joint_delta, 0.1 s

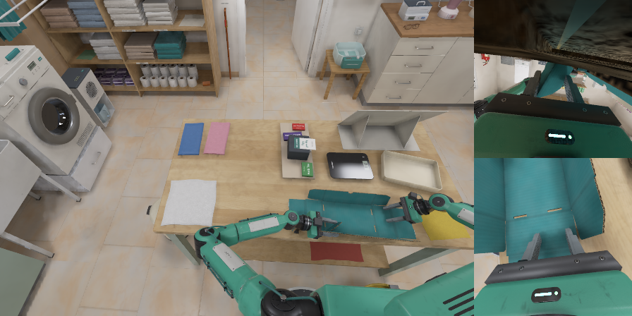R joints 69 68 -94 100 120 -49 -76, 528 -299 898, 4 65 -76, 100 -6 0, 50. L joints 49 42 -85 108 140 -24 88, 437 -32 928, -6 -98 -21, 100 -6 0, 48. Torso joints 705. Base. Camera 53 326 1988, 58 8 -81, 7 -100 -5

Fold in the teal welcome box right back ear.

R496495495497492506502501 L501500499500500502502497
